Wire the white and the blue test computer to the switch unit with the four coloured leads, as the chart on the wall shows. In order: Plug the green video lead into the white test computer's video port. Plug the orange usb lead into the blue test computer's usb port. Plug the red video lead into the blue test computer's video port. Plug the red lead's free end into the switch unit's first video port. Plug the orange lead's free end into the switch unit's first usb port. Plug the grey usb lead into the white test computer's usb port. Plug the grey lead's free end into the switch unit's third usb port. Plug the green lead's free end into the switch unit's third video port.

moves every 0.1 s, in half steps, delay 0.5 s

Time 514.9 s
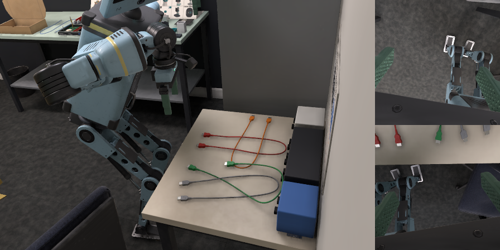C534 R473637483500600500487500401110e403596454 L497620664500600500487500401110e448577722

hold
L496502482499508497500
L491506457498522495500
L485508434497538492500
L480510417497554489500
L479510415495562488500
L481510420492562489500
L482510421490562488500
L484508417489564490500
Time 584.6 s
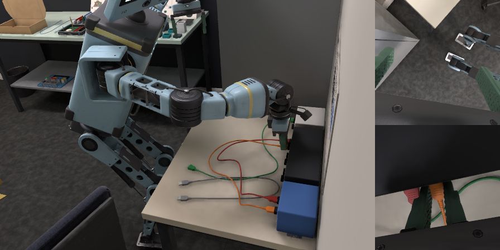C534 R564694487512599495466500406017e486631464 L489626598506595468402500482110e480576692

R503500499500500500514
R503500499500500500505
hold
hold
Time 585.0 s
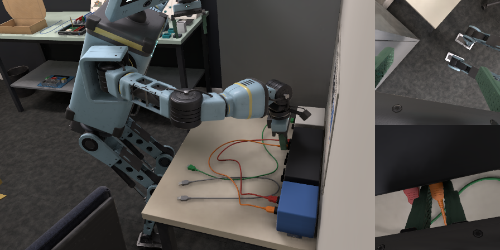C534 R564694487513599495466500406017e485631463 L490626598506595468402500482110e480576692

R500498500
R499484497
R495470497500498500500e496480491
R470460493500490500500e475474469
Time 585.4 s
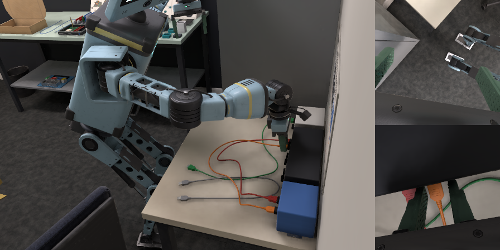C534 R564694487513599495466500406023e485631463 L490626597506595468402500482110e480576692

R443456488500476500500e453478448
R430466484500456500500e440484442
R427482485500440500500e436490446
R431490485502432501500
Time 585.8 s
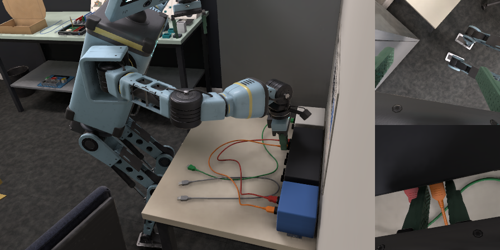C534 R565693487514599495466500406022e485630463 L490626598506595468402500482110e480576692

R437494483502430501500
R442498481499430502500
R446498483499430502500
R446500483499430502500
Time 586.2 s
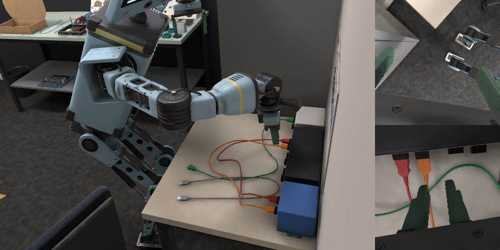C534 R554685485515599497484500401022e477626454 L490626598506595468402500482110e480577692

R447500484500430500500
R450500483500428500500
R452500484501430503500
R452500484499430502500
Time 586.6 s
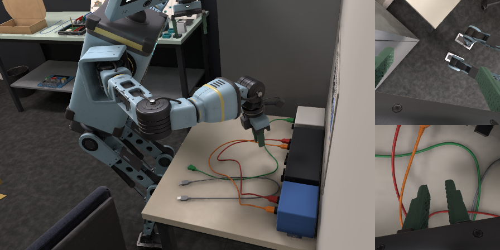C534 R540683481514599505535500406022e463625445 L490626598506595468402500482110e480576692

R452502484500430500500e466492487
R449504485500430500500
R450502483500430500500
R451502481500430500500
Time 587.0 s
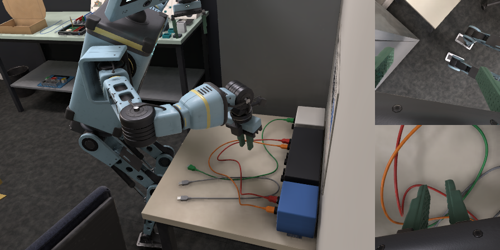C534 R529683478510599511577499437022e453626440 L490626598506595468402500482110e480576692

R452502480499430502500
R451504481499430502500
R452508484500430500500
R449510485500430500500
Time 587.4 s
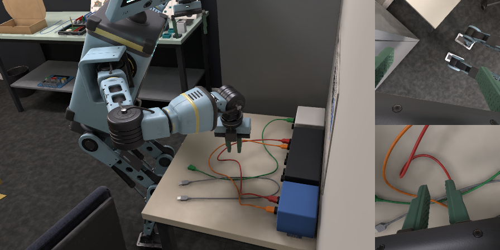C534 R518684474503599514599499484022e446625437 L490626598506595468402500482110e480577692

R446510483500430500500
R445510480500432500500
R442512477500430500500
R440516476500430500500
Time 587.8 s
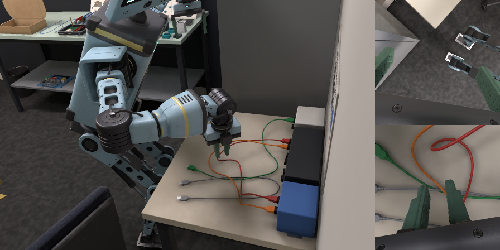C534 R508684470495599513593500536022e438626435 L490626598506595468402500482110e480577692

R440520478500432500500
R445522480500438500500
R451522481499448502500
R464520486499462502500
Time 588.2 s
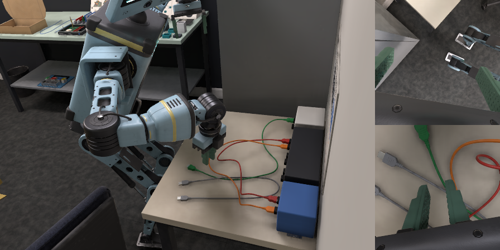C534 R496686466489599509562500578022e430626434 L490626598506595468402500482110e480577692

R476516490500476500500
R489508494500488500500
R496502498
hold
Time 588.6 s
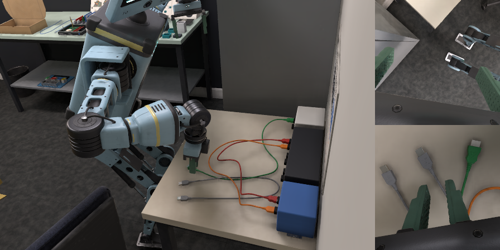C534 R483690462487599503517500599022e419626434 L490626598506595468402500482110e480577692

hold
R494520503500496500507
R489538508500492500500
R492540507
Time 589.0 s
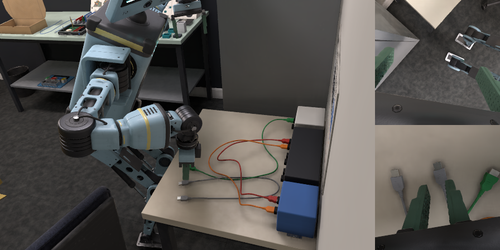C534 R478694459486599499497500600022e414625434 L490626598506595468402500482110e480577692

R497534501
R500524500
R502516501
R502508501
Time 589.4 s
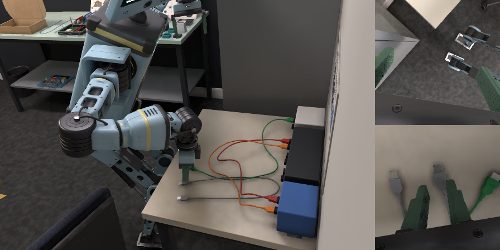C534 R477697460486599499494500600029e414625434 L490626598506595468402500482110e480577692

hold
hold
R500502500501500498471
hold
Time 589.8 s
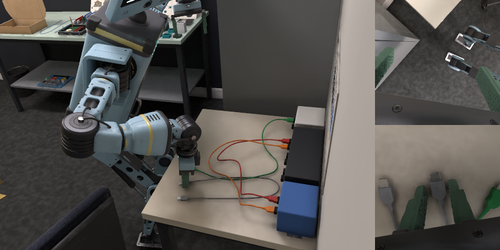C534 R476703461486599499493500600029e415626434 L490626598506595468402500482110e480577692

R501502503500500500500
hold
hold
R500502500
hold
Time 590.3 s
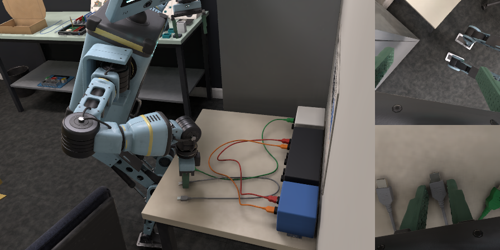C534 R476703460487599499493500600019e415626434 L490626598506595468402500482110e480577692

hold
R501494503
R502478505
R511458522500510500500
R522442552500526500500
R535446575500544500500
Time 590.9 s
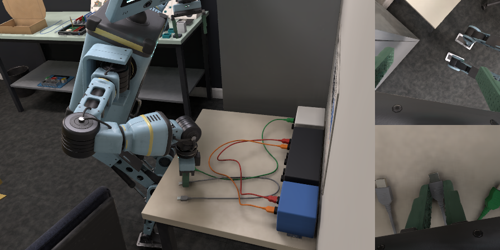C534 R476703461486599499493500600017e415626434 L490626598506595468402500482110e480577692

R543460581500560500500
R545476578500568500500e572502501
R544484572501570498500e567496506
R544490568499572497500
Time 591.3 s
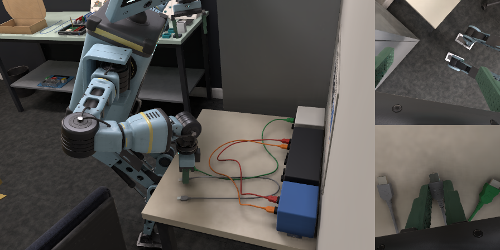C534 R477699463486599499496500600017e416626434 L490626597506595468402500482110e480577692

R542496562501572498500
R544496559501570498500
R546496555500570500500
R547498552498572499500
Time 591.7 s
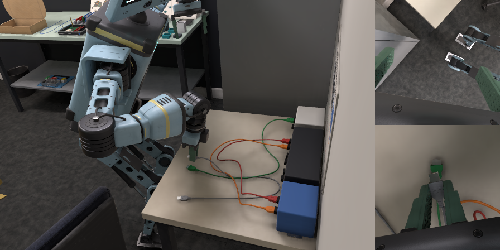C534 R486690479487599504536501593017e429627434 L490626598506595468402500482110e480577692

R549500548498572499500
R551500545498570499500e558498523
R551500545498570499500e557496525
R552500543498570499500e554498526
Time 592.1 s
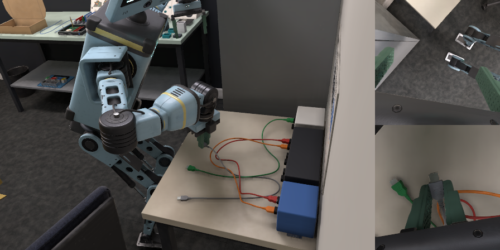C534 R495688493493599510578500562017e442627436 L490626598506595468402500482110e480577692

R552500543500572500500e554502530
R555500538500572500500e551502531
R558502532498570499500e553500537
R559504529498570499500
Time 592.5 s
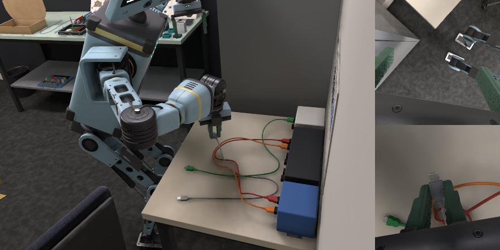C534 R506688504498599511599500514017e456628441 L490626598506595468402500482110e480577692

R560502527500570500500
R562504523500572500500
R567506519499570502500
R570508516499570502500e544502545
